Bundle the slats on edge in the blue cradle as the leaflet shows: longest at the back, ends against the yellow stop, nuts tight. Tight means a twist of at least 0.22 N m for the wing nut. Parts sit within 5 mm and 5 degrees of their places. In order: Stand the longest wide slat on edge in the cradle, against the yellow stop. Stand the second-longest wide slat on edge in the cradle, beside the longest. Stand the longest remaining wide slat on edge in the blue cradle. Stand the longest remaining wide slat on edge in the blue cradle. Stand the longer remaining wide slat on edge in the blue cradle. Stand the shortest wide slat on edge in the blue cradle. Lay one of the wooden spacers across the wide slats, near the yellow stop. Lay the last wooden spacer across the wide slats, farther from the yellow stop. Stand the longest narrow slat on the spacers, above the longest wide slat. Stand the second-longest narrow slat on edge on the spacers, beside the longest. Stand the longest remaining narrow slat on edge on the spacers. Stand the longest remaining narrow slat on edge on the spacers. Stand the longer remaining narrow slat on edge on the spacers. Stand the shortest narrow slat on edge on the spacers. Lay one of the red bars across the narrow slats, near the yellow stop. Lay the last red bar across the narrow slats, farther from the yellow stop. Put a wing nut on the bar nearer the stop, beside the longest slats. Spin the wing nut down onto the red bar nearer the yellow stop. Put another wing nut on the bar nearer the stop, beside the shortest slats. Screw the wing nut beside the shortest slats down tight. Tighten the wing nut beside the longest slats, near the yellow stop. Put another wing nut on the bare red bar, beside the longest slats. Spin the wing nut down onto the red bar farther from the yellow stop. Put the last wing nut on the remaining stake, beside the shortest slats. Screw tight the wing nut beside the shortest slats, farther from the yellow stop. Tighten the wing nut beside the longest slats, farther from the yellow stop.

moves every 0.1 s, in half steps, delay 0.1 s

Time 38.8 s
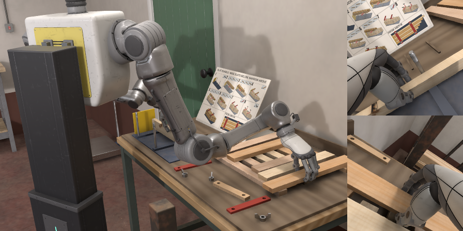C518 R603671575509599505546500411044t514520634i525580635m507581635r489580631e506634560 L486662692505599490410500457025t515471634i524430635m506430635r489431631e372602700

R497458498t503535490e513496498 L495472497t498511500i500488500m500487500r500488500
R489442507499492494500t503535490e501498491 L497458498t498510500i500488500m500488500r500487500e505476519
R471440520498480487500t503535490e474508481 L498446499t499507500i500491500m500491500e504468524
R449446532498468480500t503535489e444516465 L498434499r500493500e507464526
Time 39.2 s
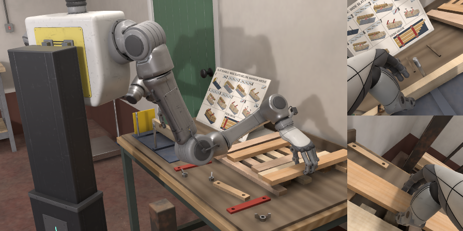C518 R600661576513599505552497414044t514520634i525580635m507580635r489580631e504634558 L485654692506599490410501457052t513484634i525416636m506415635r489415631e372598703

R436452543496454472500t503535489e433516430 L499428497
R428458547495446466500t503535489e432508401 L509428494497496505500
R424464550496444465500t503535490e432500397 L525434487494492510500
R427466549498444466500t503535490e434492405 L542442481489490517500
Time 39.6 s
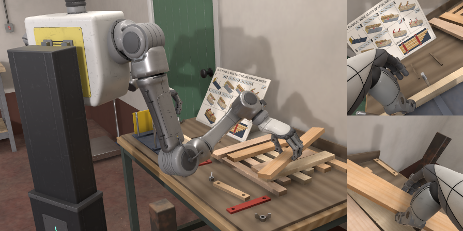C518 R587652586533594509576480438044t514520634i525580635m507580635r489580631e490636540 L487640691503599488411497454056t513485634i525414635m506413635r489412631e377590708

R429466550498444466500t503535490e434488412 L555454475486486519500
R428466552498442466500t503535490e435484422 L561462474484484523500
R426464555498442466500t503535490e447480422 L560462471484484523500
R420464564498442466500t503535490e464474426 L559460473485484524500
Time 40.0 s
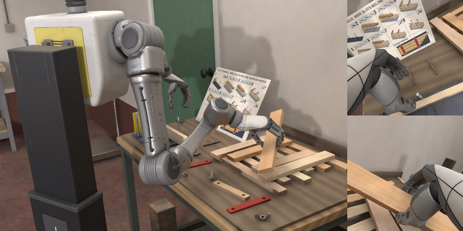C518 R573644598548585522586458472044t514520634i525580635m507580635r489580631e477633523 L499631685490596476418478447056t513485634i525414635m506413635r489412631e397583709

R414464574498442466500t503535489e479474435 L557462472485482524500
R410468585499444467500t503535489e492478453 L559462473486482522500
R410470595499446467500t503535490e507486469 L559464473485484521500
R411472602497448470500t503535490e520496491 L555466475486486519500
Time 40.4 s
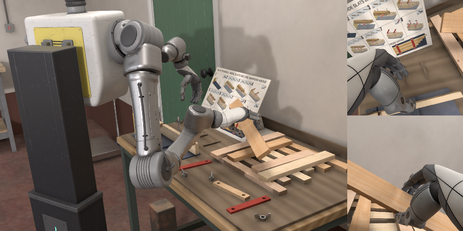C518 R556637615556573540578437506044t514520634i525580635m507580635r489580631e474629514 L511624679477590463431458441056t513485634i525414635m506413635r489412631e418576705

R413476606498452473500t503535490e528504508 L549470478488486519500
R414478609499456476500t503535489e535508524 L539474479491488515500
R415478610499458476500t503535489i499480495e542512535 L529478483493490512500
R414478616499458476500t503536490i500479495 L524484477491496506500
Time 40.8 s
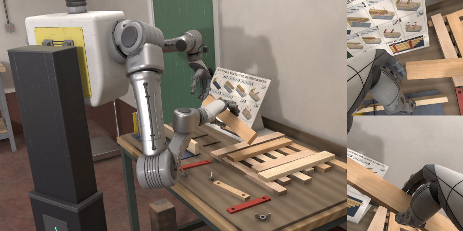C518 R539632637554564555559425529045t513519634i523582636m506579635r488577631e479631517 L520618676471584454443446438060t513485634i520406635m506413635r489412631e431570699

R419480612498458477500t503536490i500477495m500491498r500499500 L517488480493498503500i505509500
R431484596497464482500t503537489i500475494m500492498r500497500 L511492483i506514500
R453490565498474487500t501517494i499489497m500490498 Li502505500
R472494537500484493500t499508498i499492498m500492499 L498498499498502499500i500499500
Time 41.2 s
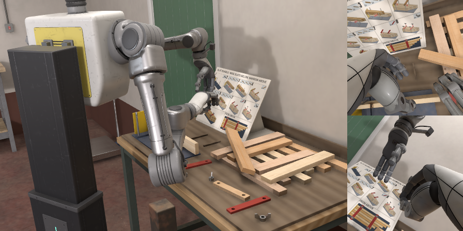C518 R525629656549558566541419541000t519551626i523561631m506570633r489574630e485634527 L523617673470582451445443439055t513485634i525416635m506413635r489412631e435568697

R486498515t496481508i501508504m500502502r500500501 L496498500
Rt497484508i501505504m500503503r500497501 L496498500500500500500
Rt497488507i502504503m500500503
Rt500499502i501498501m500497501r500495500
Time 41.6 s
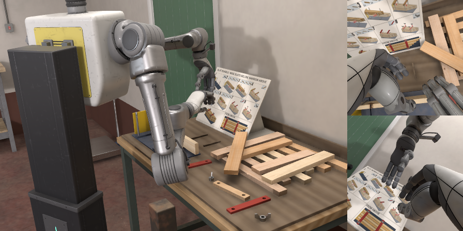C518 R524628658547557567539418542015t516536634i524567636m506568635r489571631e487634528 L523617673469582451445443439056t513486634i525414635m506413635r489412631e435568697

Rt501505500i500495500m500495500r500495500
Rt501506500i500494500m500495500r500495500
Ri500494500m500495500r500495500
Rt501504500i500494500m500495500r500495500 L494498501
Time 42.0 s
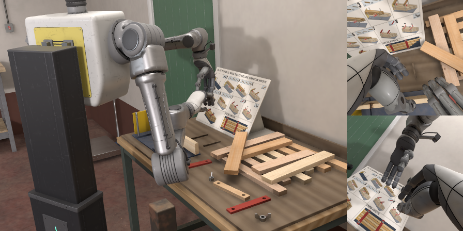C518 R524629658547557567539418542003t517542635i525560636m506562636r489565631e487634528 L523617673469582451445443439056t513486634i525414635m506413635r489412631e435568697

Rt501504500i500494500m500495500r500495500
Rm500495500r500495500
Rt500505498i499496498m500498499r500494500 L498498499
R497496498t501511496i498493497m500498498r500495500
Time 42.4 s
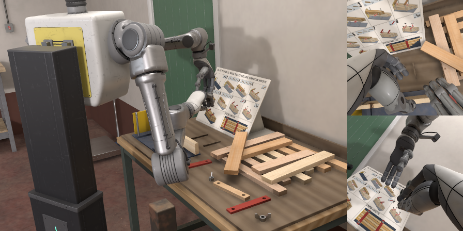C518 R524629658547557567539418542000t518545635i525556636m506557635r489559631e487634528 L523617674469582451445443439056t513486634i525414635m506413635r489412631e435569697

R493492493t500502498i500502499m500506500r500504501
R486486484t497483501i502519502m500519502r500518501e502496489
R484482481t495471500i501526500m500524501r500523500
R487482480t495472501i500524500r500523499
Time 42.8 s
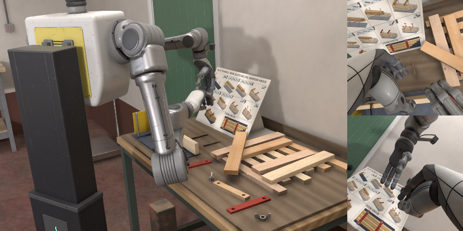C518 R522626656547557567539418542023t516533635i526571637m506573636r489572632e486633525 L523617674469582451445443439056t513486634i525414635m506413635r489412631e435568697

R499490483496508507500t497483499i499515498m500513499
R515498483492516514500
R532504480486528522500
R545508474482540529500
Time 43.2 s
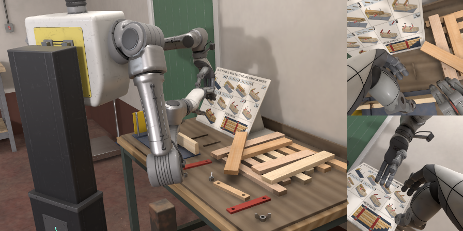C518 R525626652548565559550424542053t513516634i525586635m506585635r489586631e481634527 L523617674469582451445443439056t513486634i525414635m506413635r489412631e435568697

R551510471479546534500e486520569
R552512469478546536500e533514572
R551518463480546537500e546510571
R550526458481548538500e543508567
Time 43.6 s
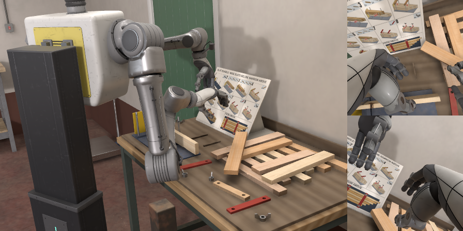C518 R537630644544583534579446530054t513516634i525586635m506586635r489586631e483637540 L523617674469582451445443439056t513486634i525414635m506413635r489412631e435568697

R544532452485548540500e540504558
R538538446488548542500e529502548
R534546441492548542500e521500534
R531554439495548542500e516500524
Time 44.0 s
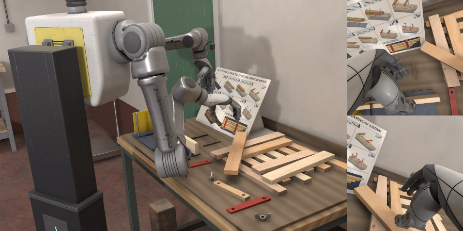C518 R545639633524596516597475504054t513516634i525586635m506586635r489586631e489637547 L523617674469582451445443439056t513486634i525414635m506413635r489412631e435568697

R528554440496546537500e502502523
R523550444498540534500e488504523
R514544462497528524500e486504515
R507538478497516512500
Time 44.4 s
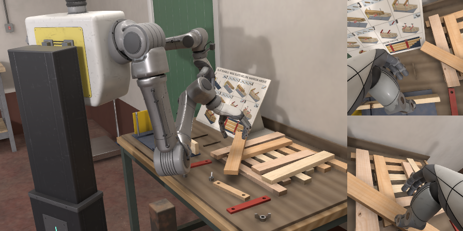C518 R549651622504599511598498478054t513516634i525586635m506586635r489586631e487638550 L523617674469582451445443439056t513486634i525414635m506413635r489412631e435568697

R501522491
hold
R498498499
hold
R498502499
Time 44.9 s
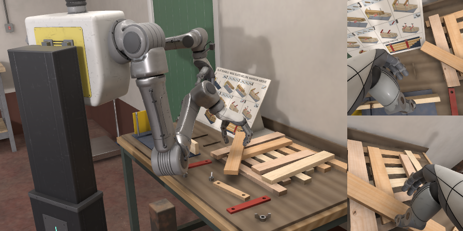C518 R549654621503599510597500475054t513516634i525586635m506586635r489586631e486638550 L523617674469582451445443439056t513486634i525414635m506413635r489412631e435568697

R496516500
R496530500500502500500
R496534500
R497532498e511498483
